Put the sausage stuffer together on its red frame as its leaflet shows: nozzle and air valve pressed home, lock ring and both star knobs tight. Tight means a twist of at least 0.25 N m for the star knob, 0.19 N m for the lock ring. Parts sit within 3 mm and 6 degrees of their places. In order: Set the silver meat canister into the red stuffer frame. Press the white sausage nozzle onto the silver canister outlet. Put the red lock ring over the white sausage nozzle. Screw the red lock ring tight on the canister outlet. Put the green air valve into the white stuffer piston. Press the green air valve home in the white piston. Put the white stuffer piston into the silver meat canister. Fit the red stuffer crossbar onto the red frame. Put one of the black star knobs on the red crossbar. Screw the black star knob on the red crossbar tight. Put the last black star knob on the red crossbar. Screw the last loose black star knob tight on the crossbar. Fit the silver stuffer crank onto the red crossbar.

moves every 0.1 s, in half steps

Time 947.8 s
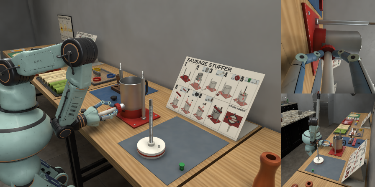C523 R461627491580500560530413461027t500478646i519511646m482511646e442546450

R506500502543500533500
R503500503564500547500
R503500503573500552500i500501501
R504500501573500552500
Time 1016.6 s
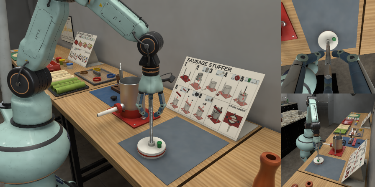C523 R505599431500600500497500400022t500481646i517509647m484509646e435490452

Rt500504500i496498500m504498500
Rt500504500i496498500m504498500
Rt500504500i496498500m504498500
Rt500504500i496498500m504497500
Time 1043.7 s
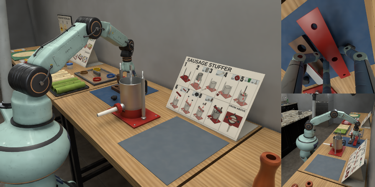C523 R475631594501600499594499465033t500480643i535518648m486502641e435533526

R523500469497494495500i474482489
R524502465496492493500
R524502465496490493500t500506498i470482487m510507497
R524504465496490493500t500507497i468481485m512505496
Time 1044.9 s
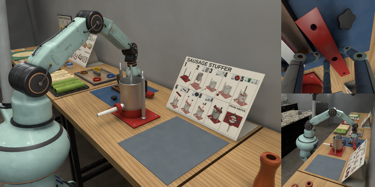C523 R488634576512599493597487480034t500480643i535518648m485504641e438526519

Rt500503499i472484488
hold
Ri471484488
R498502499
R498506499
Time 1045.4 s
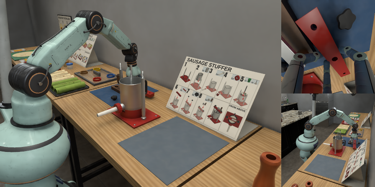C523 R488634576512599493597487480034t500480643i535518648m485504641e438526519

R499510498
R499512498
R497512497
R498492499
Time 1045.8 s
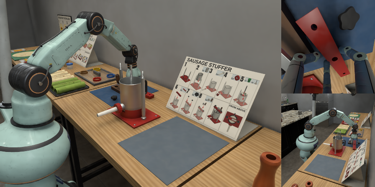C523 R488637576512599493597487480034t500480643i535519648m485504641e439527520

hold
hold
hold
hold
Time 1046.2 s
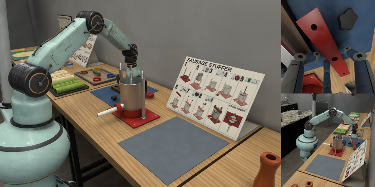C523 R487635576512599493597487480034t500480643i535519648m485504642e438527519

hold
R502498499t500502499i472484488m509510498
R507498498499500498500
R511498497497500497500
R515498498495500496500
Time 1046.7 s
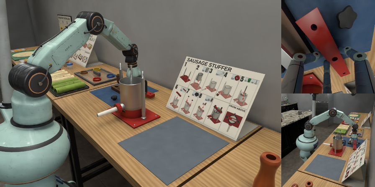C523 R489635575513599492597486480034t500480643i535519648m485504642e439527520

R518502497493500494500i471484488m510510498
R516504494493502494500
R512504493
R508502494497500497500
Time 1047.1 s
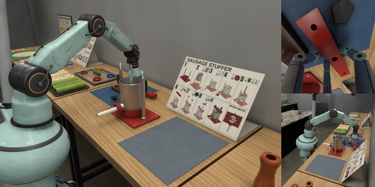C523 R492637574515598487596482480034t500480643i535519648m485504642e440530521

R505500497
hold
hold
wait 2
R500500500
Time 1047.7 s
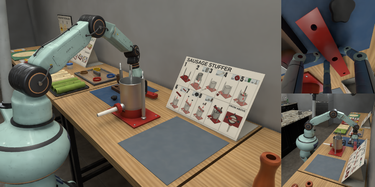C523 R493637574516598487596481481034t500480643i535519648m485504642e440531521

R500502500t500501499i470485487
R499502502
R499502502
R498504499t500503499i469484486m511509497
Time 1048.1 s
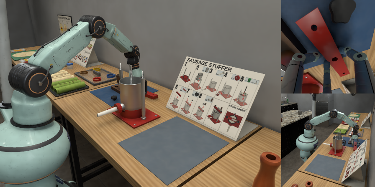C523 R493638574516598487596481481035t500479643i534519648m484504642e440532521

R499506498t500504499i468482485m514508496
R500496500t500505498i466481484m515507495
R500496500
hold
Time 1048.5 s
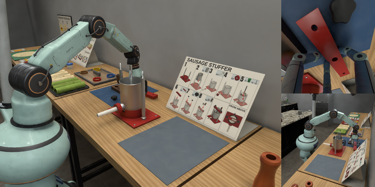C523 R493638574516598487596481481034t500480643i534519648m484504642e440531521

hold
hold
hold
R499502498t500503499i479488492m508501497
Rt500501500i496498500m502501500
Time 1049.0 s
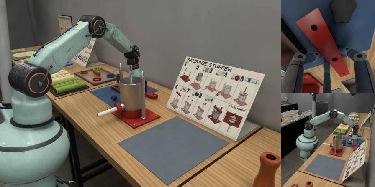C523 R493638574517598487596481481034t500480643i534519648m484504642e440531521

R501500498501502504500t500498500i501501500m498501500
R502500499504502507500t500496500i503502500m496502501
R504502499507502506500t500489501i505503499m488508502
R504500499505502505500t500477503i511507499m477517504
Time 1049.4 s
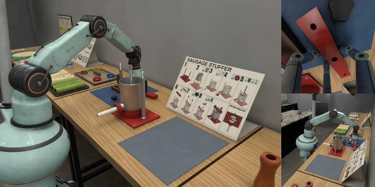C523 R493638574512599490597486479048t500473643i539522648m478508643e441531520

R502498499505500505500t500475503i507504499m480516504
R502500499505500505500t500485502i501501499m487511502
R502502499505502505500t500490502i495497500m495505501
R502502499504502507500t500493502i495497500
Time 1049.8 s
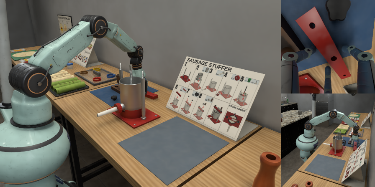C523 R494638574508599493597491478075t500455646i541524647m461521646e443531519

R502500501506502508500t500494501
R502500501507502506500
R502500501505502505500t500499500
R502500499505502505500t500504500
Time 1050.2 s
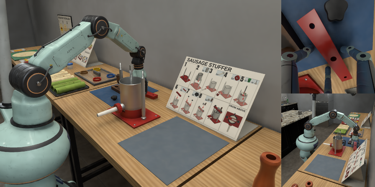C523 R494638574503600497597497476077t500450647i539523647m461522647e444531518

R502500499507500506500
R502500499505500505500t500504500
hold
hold
hold
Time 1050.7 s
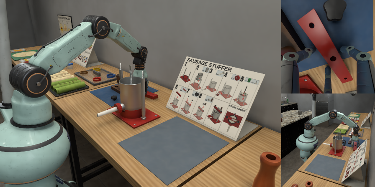C523 R494638574500600499597500476074t500455647i539523647m461522647e446532517

R500492500502500501500
R502482501
R502474501
R501472502500494500500
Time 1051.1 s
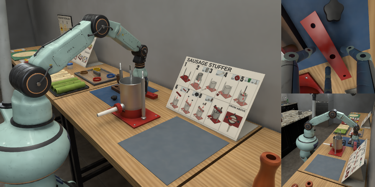C523 R495635574500600500597500476074t500455647i539523647m461522647e445530516

R503480503500484500500
R505490504500474500500
R507498504500468500500
R505500504500464500500
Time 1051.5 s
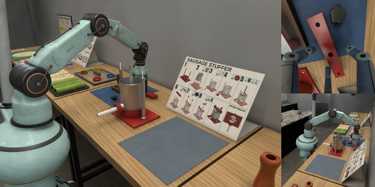C523 R496632575500600500600500493074t500455647i539523647m461522647e445529516

R505502504500462500500
R505502504500464500500
R506502502500464500500
R506500502500464500500
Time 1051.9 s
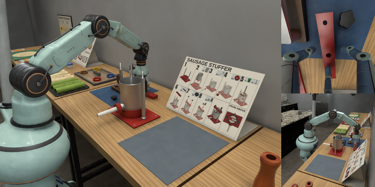C523 R497632575500600500598500521074t500455647i539523647m461522647e446531516

R505500504500464500500
R507500504500462500500
R507500504500462500500
R505500504500464500500
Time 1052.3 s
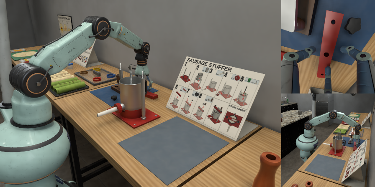C523 R498632576499600500588500547074t500455647i539523647m461522647e447532517

R505500504500464500500
R504500501500464500500
R504500501500472500500
R504500501500480500500
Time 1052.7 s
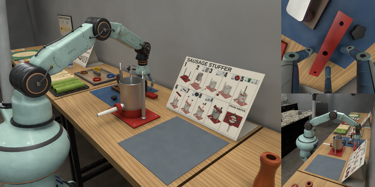C523 R499632576499600500573501568074t500455647i539523647m461522647e447534517

R502500501500490500500
hold
hold
R500506500t500503499i497498499m503499499
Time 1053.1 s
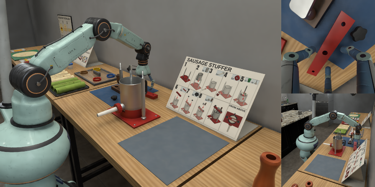C523 R499632577499600500570501571074t500455647i539523647m461522647e447534517

R500510500t500508498i490494498m510495498
R500516500t500504499i496498499m504498499
R502518501t500499501i501501501m499501501
R502520499501498498500t500497501
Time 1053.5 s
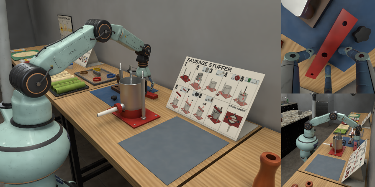C523 R499636577500600500570500571066t500458646i535520646m465520646e448536518

R501520498i503502501
R498516499
R498512499
hold
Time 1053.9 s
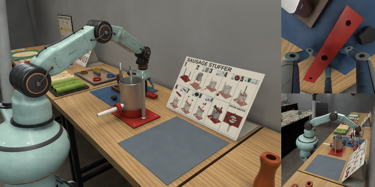C523 R499639576500600500570500572070t500457647i537522647m463522647e448537518

hold
R500502500t500506500i495497500m505497500
Rt500503499i496498499m504498499
Rt500506499i491495498m509495498
Rt500503499i494496498m508496498
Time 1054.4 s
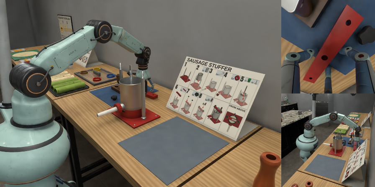C523 R499639576500600500570500572063t500461646i533519646m464521647e448537518

hold
Rt500506499i495497499m507496499
Rt500507499i494496499m506496499
Rt500508499i492495499m507495499
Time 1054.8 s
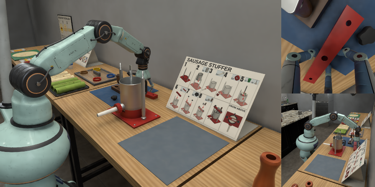C523 R499639576500600500570500572051t500464646i528517645m473517645e448537518

Rt500509498i492494498m507495498
Rt500511498i492493498m507494498
Rt500513497i493492497m508493497
Rt500514496i493491497m508492497
Rt500515496i493490497m507491497
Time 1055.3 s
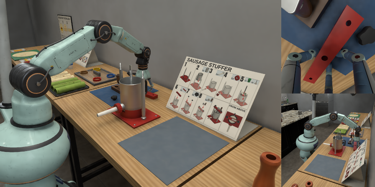C523 R499639576500600500570500572044t500465646i523516645m478516644e448537518

Rt500516495i492489496m507490496
Rt500517495i492489496m507489496
Rt500518495i491488496m508488496
R500496500t500519494i491487495m508487495
R500494500t500520494i490486494m509487495
R498490499t500521493i490485493m509486494
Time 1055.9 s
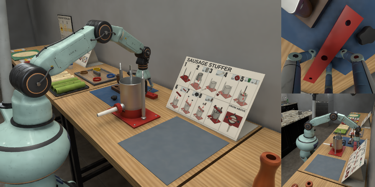C523 R499638576500600500570500572042t500465647i521515645m480515644e448537518

R498484499t500522492i490484493m509485494
R498478499t500524491m509484493
R500476500i490484493m510484493
R500470500m510483492
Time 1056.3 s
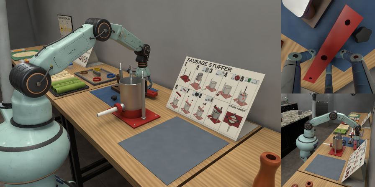C523 R499634576500600500570500572040t500464647i520514644m480514644e447534517

R500470500i483487490m517487490
R500480500
R500492500i485487491m515488491
Rt500522492i492489494m508489494
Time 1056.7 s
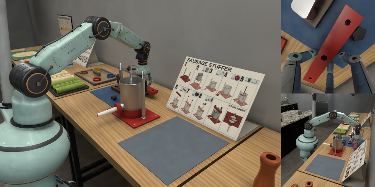C523 R499631576500600500570500572033t500465647i512515641m488515641e447533517

Rt500521493i495490496m504490496
Rt500518494i498491498m502491498
R499492498t500517495i499492499m501492499
R499486498i500492499m500492499
R499476496t500516495
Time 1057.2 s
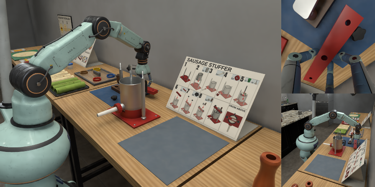C523 R499630576500600500570500572034t500465647i513515642m487515642e446532516

R498466493t500515496i500492499m500493499
R496454491t500514496i501493499m499493499
R496444491t500513496i502494499m498494499
R496432491
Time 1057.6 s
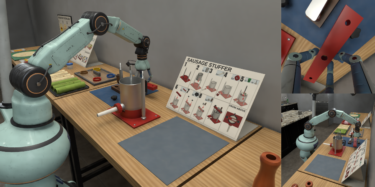C523 R499623575500600500570499572035t500464647i513515643m487515642e445526514

R497426489t500512497i503494500m497494500
R497426482499502502500t500513496i501494499m499494499
R496430476t500515496i500493499m500493499
R494430471m500492499
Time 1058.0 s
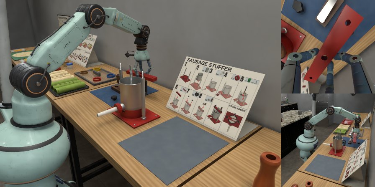C523 R498606571500600501570500571035t500464647i514515642m486516642e442518509

R490430468498502501500
R493432465498504501500
R496436462t500514496i501493499m499493499
R496436462499502502500t500513496i502494500m498494500
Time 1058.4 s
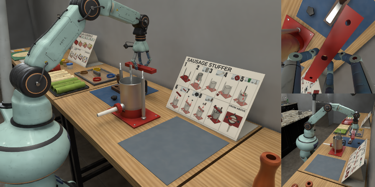C523 R497592563500600500572500570035t500465647i514515642m487515643e438509503

R496436463498504501500t500512496i503494500m497494500
R491436464
R490436462499502502500m497494500
R491438460499504502500t500511497i503494500
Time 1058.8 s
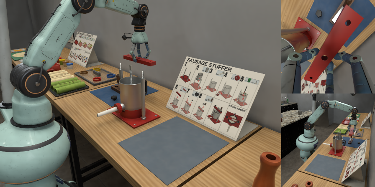C523 R495579555499600500573501568036t500465647i515516643m486516643e434501496

R493444459498504501500t500512496i501494499m499493499
R492452454498504501500
R492458448
R490470441499504502500t500513496i499493498m501493498
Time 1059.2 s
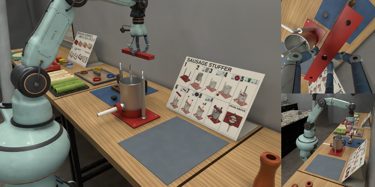C523 R494568545498600499575502566036t500464647i515516643m485516643e430495489

R489480437498504501500t500514496m502493498
R486490432497504503500i498493498
R484496431497504503500t500515496
R482498432498504501500m502493498
